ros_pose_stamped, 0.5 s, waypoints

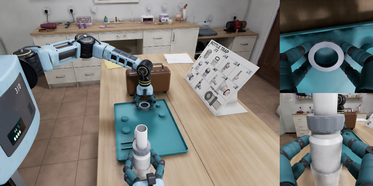R 452 -81 140, -2 100 0, 100 2 -1, 46, tips 19 -32 131, 19 31 131, -19 31 131, -19 -32 131. L 532 337 20, 0 0 -100, 99 -14 0, 46, tips 19 31 131, 19 -31 131, -19 -32 132, -19 31 131. Base. Camera 398 -419 608, 12 83 -55, 99 -15 -1
right_pose: {position: {x: 0.4516, y: -0.0813, z: 0.1402}, orientation: {x: -0.496, y: -0.504, z: -0.493, w: 0.507}}
right_gripper: {position: 0.0464}
right_thumb: {thumb_x: 0.0188, thumb_y: -0.0320, thumb_z: 0.1306}
right_index: {index_x: 0.0186, index_y: 0.0306, index_z: 0.1308}
right_middle: {middle_x: -0.0186, middle_y: 0.0306, middle_z: 0.1309}
right_ring: {ring_x: -0.0186, ring_y: -0.0320, ring_z: 0.1309}
left_pose: {position: {x: 0.5319, y: 0.3375, z: 0.0204}, orientation: {x: 0.754, y: 0.657, z: 0.001, w: 0.001}}
left_gripper: {position: 0.0461}
left_thumb: {thumb_x: 0.0187, thumb_y: 0.0308, thumb_z: 0.1311}
left_index: {index_x: 0.0186, index_y: -0.0315, index_z: 0.1314}
left_middle: {middle_x: -0.0186, middle_y: -0.0320, middle_z: 0.1315}
left_ring: {ring_x: -0.0186, ring_y: 0.0311, ring_z: 0.1313}
base: {forward: 0.0000, left: 0.0000, turn_left: 0.000}

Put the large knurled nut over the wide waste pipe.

right_pose: {position: {x: 0.4515, y: -0.0813, z: 0.1405}, orientation: {x: -0.496, y: -0.504, z: -0.494, w: 0.507}}
right_gripper: {position: 0.0318}
right_thumb: {thumb_x: 0.0188, thumb_y: -0.0097, thumb_z: 0.1254}
right_index: {index_x: 0.0186, index_y: -0.0033, index_z: 0.1172}
right_middle: {middle_x: -0.0186, middle_y: -0.0033, middle_z: 0.1174}
right_ring: {ring_x: -0.0186, ring_y: 0.0030, ring_z: 0.1180}
left_pose: {position: {x: 0.5285, y: 0.3271, z: 0.0504}, orientation: {x: 0.735, y: 0.674, z: -0.050, w: 0.043}}
left_gripper: {position: 0.0275}
left_thumb: {thumb_x: 0.0186, thumb_y: 0.0153, thumb_z: 0.1269}
left_index: {index_x: 0.0186, index_y: -0.0063, index_z: 0.1242}
left_middle: {middle_x: -0.0186, middle_y: -0.0060, middle_z: 0.1243}
left_ring: {ring_x: -0.0186, ring_y: 0.0071, ring_z: 0.1242}
base: {forward: 0.0001, left: -0.0001, turn_left: 0.000}
